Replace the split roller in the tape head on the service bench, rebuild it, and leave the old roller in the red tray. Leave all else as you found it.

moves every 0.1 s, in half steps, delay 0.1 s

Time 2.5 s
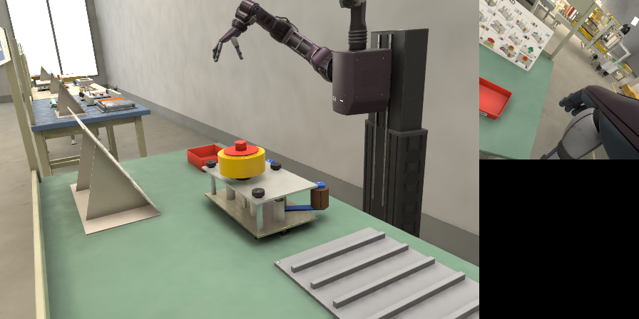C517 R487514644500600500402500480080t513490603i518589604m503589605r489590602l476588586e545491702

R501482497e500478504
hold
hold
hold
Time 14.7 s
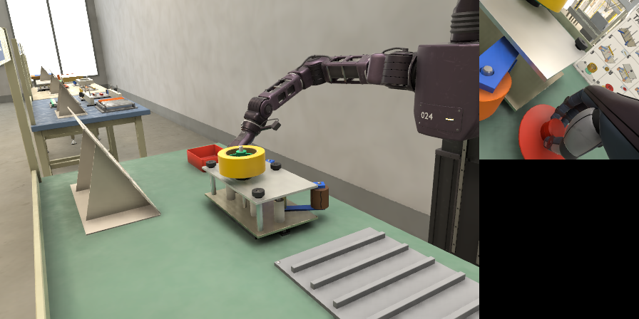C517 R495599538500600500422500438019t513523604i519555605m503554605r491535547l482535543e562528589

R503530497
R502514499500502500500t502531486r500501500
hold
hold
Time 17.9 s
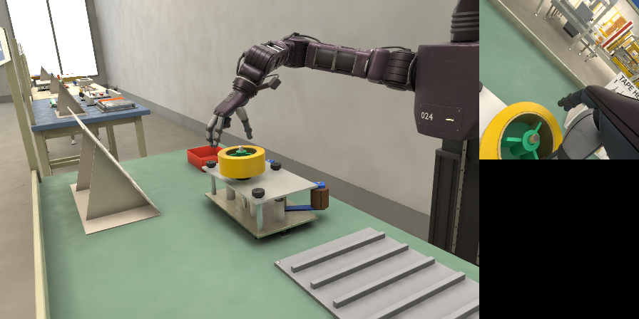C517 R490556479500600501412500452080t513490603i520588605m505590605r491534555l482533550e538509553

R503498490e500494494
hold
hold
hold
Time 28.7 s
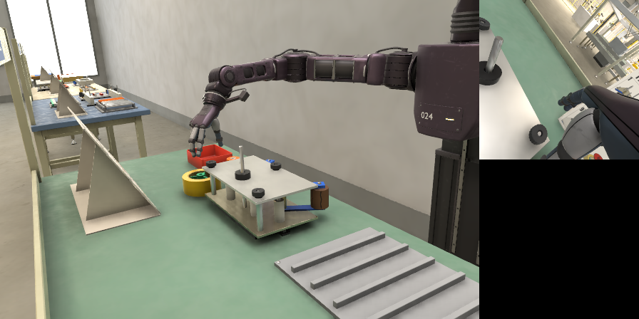C517 R474567506500600500440500420080t512490603i520589604m506590605r492534555l482533550e541522563

R504498499500500500500
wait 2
Ri499500500m500499500
Ri497500500m499485499
Ri495500500m498462489
Ri494500500m499452469
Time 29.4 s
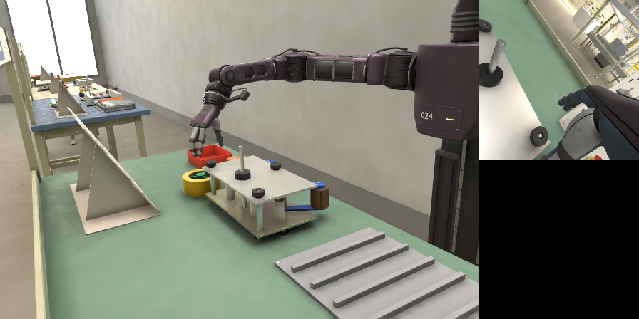C517 R474567506500600500440500420080t512489603i518589604m505580605r492534555l482533550e541522563

Rm501466462
Ri497500500m501484473
hold
Rm500498494
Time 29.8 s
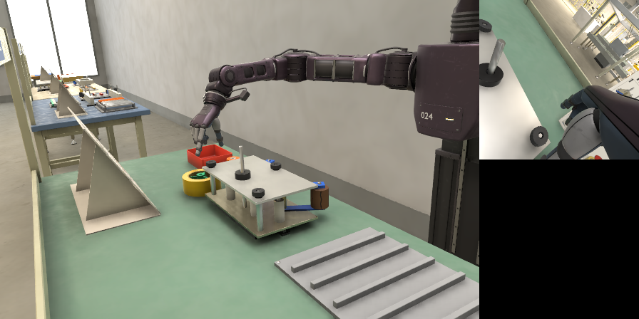C517 R474567506500600500440500420061t512490603i513588604m505538569r492534555l482533550e541522563

hold
R502506499t500511501i500489501
R502518499
R501528497t500514501i500486501
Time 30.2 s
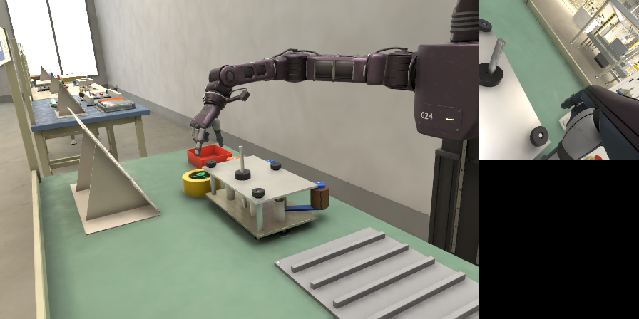C517 R474569506500600500440500420051t512495604i513582605m505536563r492534555l482533550e541523563

R501534497499500503500t500511500i500494500
R504534499t500505500i500494500
R504530500i500500499
R504520499t501512499i501487499m500500498r500500499l500500499
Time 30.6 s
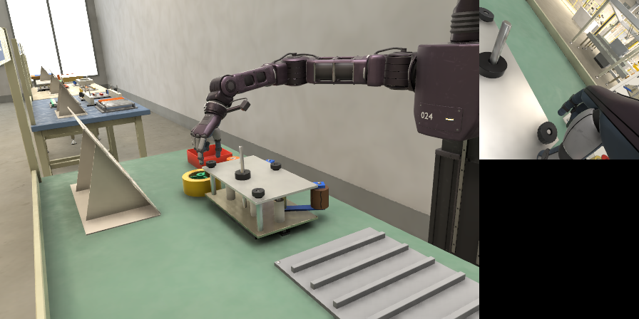C517 R474575506500600500440499420035t513507605i513573605m505536563r492534555l482533550e541525563

R502508499t500502500i500498500m500501500r500500501l500500501
Rt501512499i501487499m500500499r500500499l500500499
Rt500496500i500504500m500500501r500500501l500500501
hold
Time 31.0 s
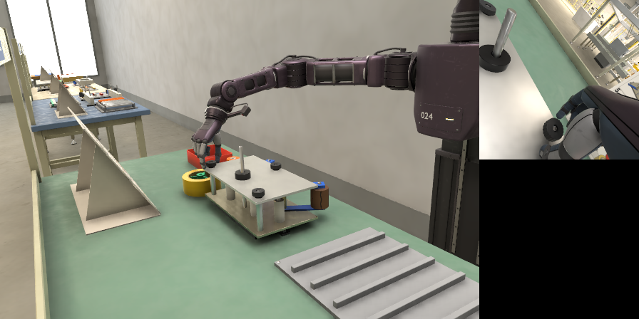C517 R474578506499600500440499420022t513515604i513563605m505537562r492534555l482533550e541526563

Ri499507501
hold
R506498500
R527498509502498499500
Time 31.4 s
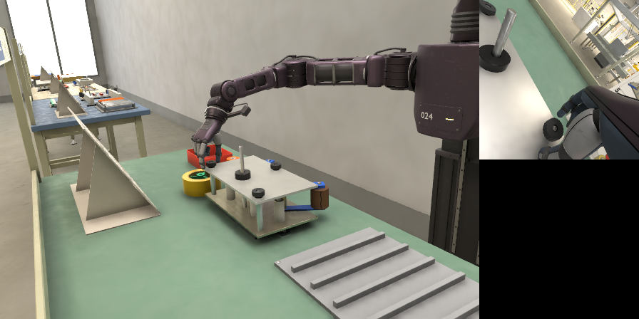C517 R474578506499600500440499420031t513509604i513570606m505536563r492534556l482533550e541526563

R548496518e525490542
R547494527e526492546
R534496532e523494536
R513498538i500493500
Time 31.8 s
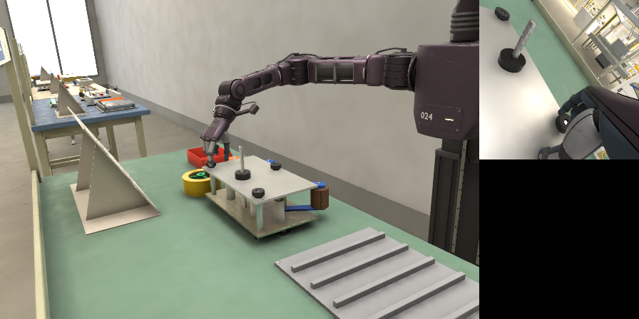C517 R481577509499600500441500419035t513509604i513576605m505536563r492534556l482533550e546525571

R492498540i499491500
R470500533i497490499
R455502522i494492499
R458502492i497500499
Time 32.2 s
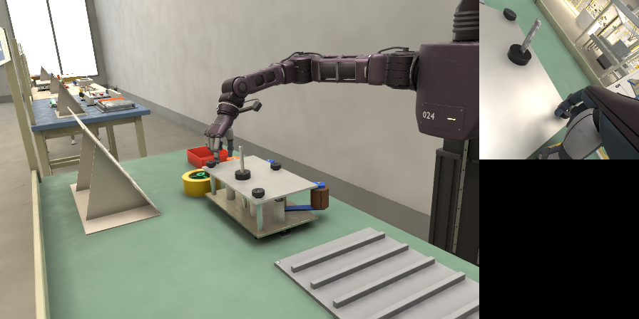C517 R479577516500600500441500419030t513509604i514566605m505536563r492534556l482533550e546525571

R476498471i499503500
R498496462
R514496465i501503501
R530498473i502503501
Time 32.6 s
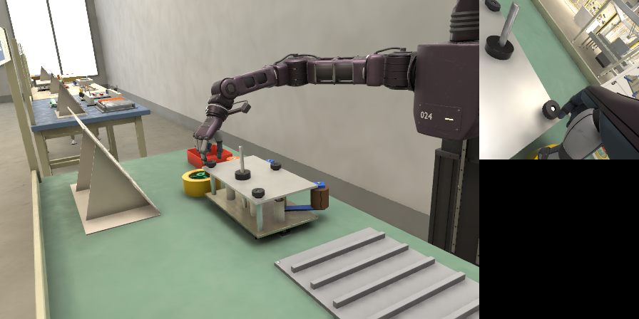C517 R474577512500600500440500420031t513509604i511569605m505536563r492534556l482533550e543525566

R544498485
R543498507
R531498525i502493500
R510498537i501492500
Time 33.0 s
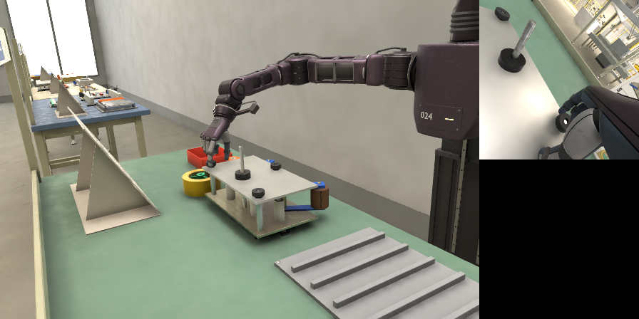C517 R481577509500600500441500419034t513509604i514576605m505536563r492534556l482533550e546525571

R492500540i499491500
R472500532i497492500
R459500520i495495499
R463502493i497501500
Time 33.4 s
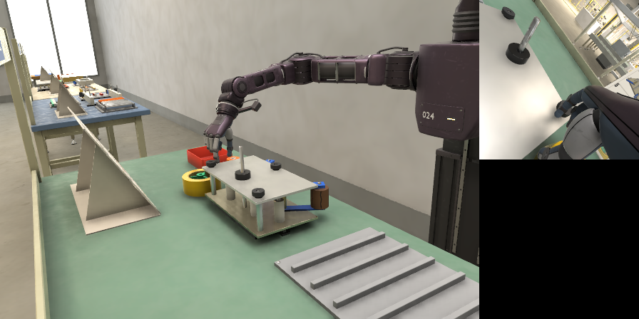C517 R479577516500600500441500419029t513509604i514565605m505536563r492534556l482533550e546526571

R476500471i498503500
R496496463i500505500
R514496465i500505500e496488489
R532498471500500500500i501505500
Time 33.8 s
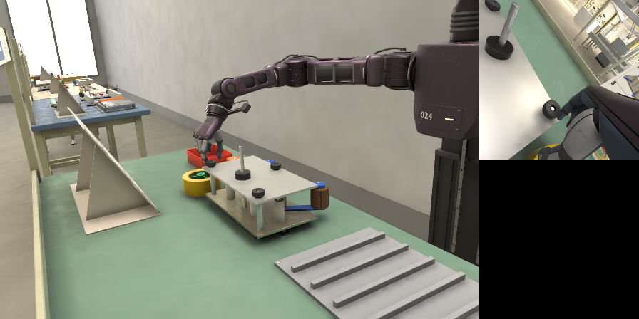C517 R474577512500600500440500420031t513509604i511568605m505536563r492534556l482533550e543525566

R544496485
R542496508
R532498526i502494501
R513500538i501492501
